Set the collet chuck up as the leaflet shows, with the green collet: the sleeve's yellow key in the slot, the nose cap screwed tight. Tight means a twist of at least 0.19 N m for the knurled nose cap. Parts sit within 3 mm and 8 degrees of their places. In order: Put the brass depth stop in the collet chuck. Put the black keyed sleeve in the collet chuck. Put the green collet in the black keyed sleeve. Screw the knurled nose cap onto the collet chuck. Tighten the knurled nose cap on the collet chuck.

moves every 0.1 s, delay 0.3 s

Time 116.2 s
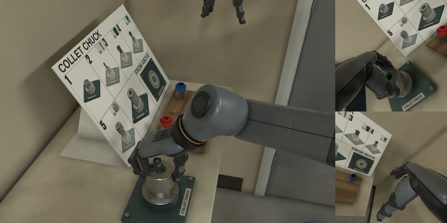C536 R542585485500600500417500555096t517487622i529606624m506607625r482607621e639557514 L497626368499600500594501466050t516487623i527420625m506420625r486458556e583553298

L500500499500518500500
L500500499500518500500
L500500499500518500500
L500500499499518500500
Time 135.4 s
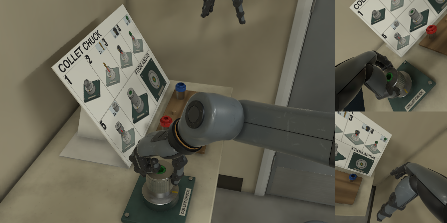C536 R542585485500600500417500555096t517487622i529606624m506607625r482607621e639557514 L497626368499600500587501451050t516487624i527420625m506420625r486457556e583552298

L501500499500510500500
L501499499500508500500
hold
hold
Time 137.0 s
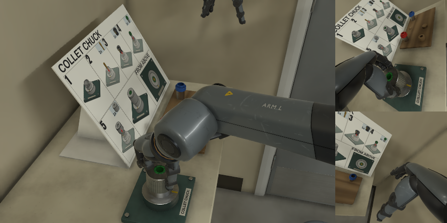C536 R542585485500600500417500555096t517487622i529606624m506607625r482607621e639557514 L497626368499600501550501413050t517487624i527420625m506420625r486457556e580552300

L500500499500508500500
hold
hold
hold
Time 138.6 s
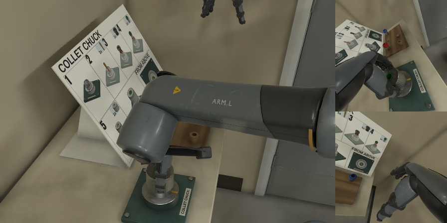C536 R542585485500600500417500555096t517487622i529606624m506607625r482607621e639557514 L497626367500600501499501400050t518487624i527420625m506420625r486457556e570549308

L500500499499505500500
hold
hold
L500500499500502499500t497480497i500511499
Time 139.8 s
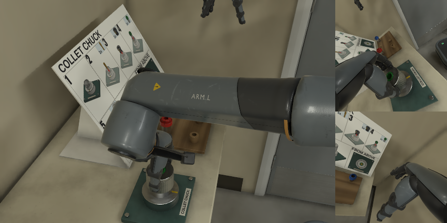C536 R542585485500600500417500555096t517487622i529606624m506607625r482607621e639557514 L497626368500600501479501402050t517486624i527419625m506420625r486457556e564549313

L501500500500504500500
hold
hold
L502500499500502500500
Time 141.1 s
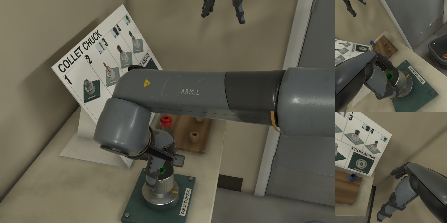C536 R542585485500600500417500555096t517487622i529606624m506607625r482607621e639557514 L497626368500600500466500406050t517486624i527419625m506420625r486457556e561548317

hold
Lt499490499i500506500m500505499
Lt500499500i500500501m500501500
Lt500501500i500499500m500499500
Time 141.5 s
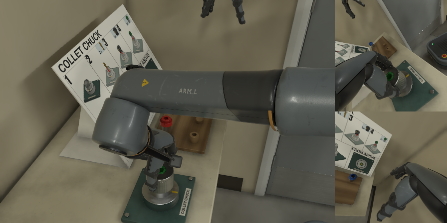C536 R542585485500600500417500555096t517487622i529606624m506607625r482607621e639557514 L497626368500600501464500407051t516487624i527419625m506420625r486457556e561548317

Lt500501500i500498500m500499500
Lt500502500m500498500
L500500500t500502500i500497500m500498500
Lt500508500i501492500m500491500r500502504
Lt500512500i501487500m500487500r500503506
Lt501516500i501485500m500484500r500503507
Lt501515498i501486498m500485499r500501506
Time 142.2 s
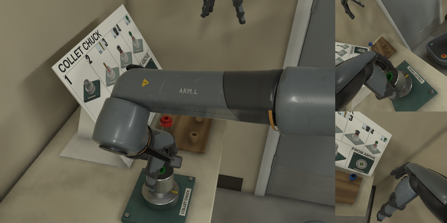C536 R542585485500600500417500555096t517487622i529606624m506607625r482607621e639557514 L497626367500600501463500407057t516490624i527415625m506417625r486457556e561548317

Lr500500504
Lt500505499
Li500497499r500500501
Lr500500501
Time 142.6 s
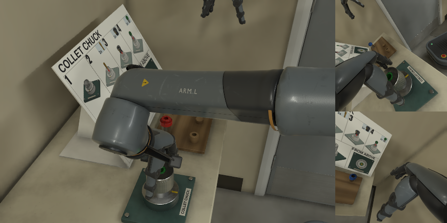C536 R542585485500600500417500555096t517487622i529606624m506607625r482607621e639557514 L497626367500600501463500407094t517508623i529398625m506398625r487460565e561548317

hold
hold
hold
hold
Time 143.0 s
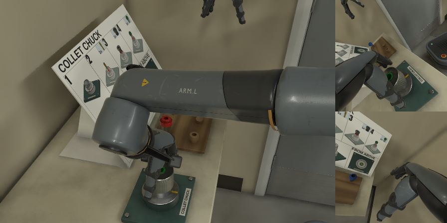C536 R542585485500600500417500555096t517487622i529606624m506607625r482607621e639557514 L497626368500600501463500407096t517511622i529397625m506395624r487460566e561548317

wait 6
L500498500
L500495500
L501489500
L501484499
L501480499
L501476499
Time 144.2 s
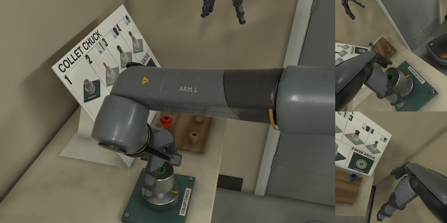C536 R542585485500600500417500555096t517487622i529606624m506607625r482607621e639557514 L497625368500600501463500407096t517511622i529397625m506395624r487460566e561548317

L502474499
L504474498
L505475497
L505476496
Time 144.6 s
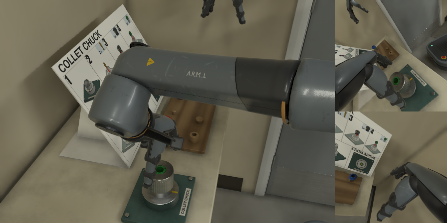C536 R542585485500600500417500555096t517487622i529606624m506607625r482607621e639557514 L497615367500600501463500407096t517511622i529397625m506395624r487460567e563547315

L505475495
L505474495
L504474497
L504478497
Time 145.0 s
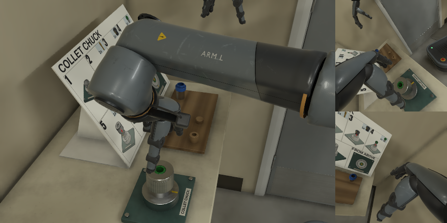C536 R542585485500600500417500555096t517487622i529606624m506607625r482607621e639557514 L499604366499600501463500407096t517511622i529397625m506395624r487460567e567546312

L503484497
L502489498
L501493498
L501497499
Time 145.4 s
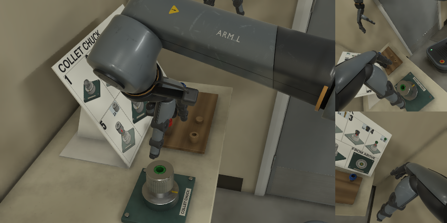C536 R542585485500600500417500555096t517487622i529606624m506607625r482607621e639557514 L501594364499600501463500407096t517511622i529397625m506395624r487460567e569546309

hold
hold
hold
hold
hold
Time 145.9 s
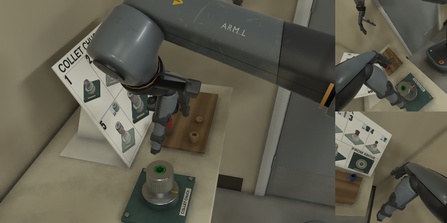C536 R542585485500600500417500555096t517487622i529606624m506607625r482607621e639557514 L502591363500600501463500407096t517511622i529397625m506395624r487460567e570546309

L500501501
hold
hold
hold
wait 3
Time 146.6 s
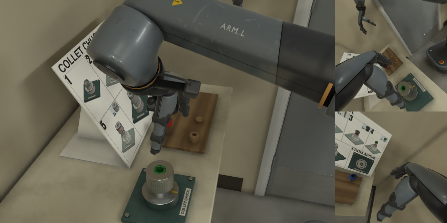C536 R542585485500600500417500555096t517487622i529606624m506607625r482607621e639557514 L502592364500600501463500407096t517511622i529397625m506395624r487460567e570546309

hold
hold
hold
hold
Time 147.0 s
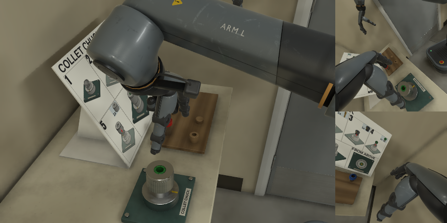C536 R542585485500600500417500555096t517487622i529606624m506607625r482607621e639557514 L502592364500600501463500407096t517511622i529397625m506395624r487460567e570546309

hold
hold
hold
hold
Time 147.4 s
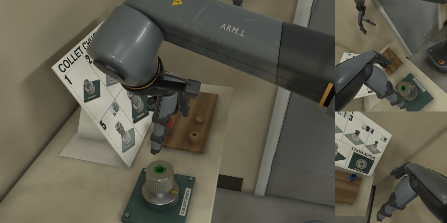C536 R542585485500600500417500555096t517487622i529606624m506607625r482607621e639557514 L502592364500600501463500407096t517511622i529397625m506395624r487460567e570546309

done
